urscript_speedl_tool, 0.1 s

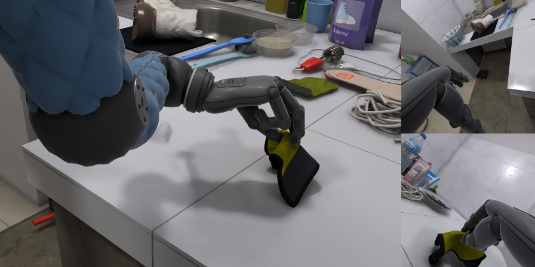R 143 331 608, 65 75 -13, 74 -66 -14, 1, tips 15 36 124, 24 54 126, 6 53 125, -14 43 56. L -380 223 616, 0 100 0, 7 0 -100, 96, tips 17 13 122, 29 -106 123, 6 -107 125, -18 -107 121. Camera 409, 2 48 88, 100 -4 0

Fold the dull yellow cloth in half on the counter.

speedl(in_tool([-0.006, -0.129, 0.013, -0.23, 0.02, -0.01]), a=5) # right
rq_move(255) # right
set_thumb([0.000, 0.000, 0.000]) # right
set_index([0.000, 0.000, 0.000]) # right
set_middle([0.000, 0.000, 0.000]) # right
set_ring([0.000, 0.000, 0.000]) # right
speedl(in_tool([0.000, 0.000, 0.000, 0.00, 0.00, 0.00]), a=5) # left
rq_move(0) # left
set_thumb([0.000, 0.000, 0.000]) # left
set_index([0.000, 0.000, 0.000]) # left
set_middle([0.000, 0.000, 0.000]) # left
set_ring([0.000, 0.000, 0.000]) # left
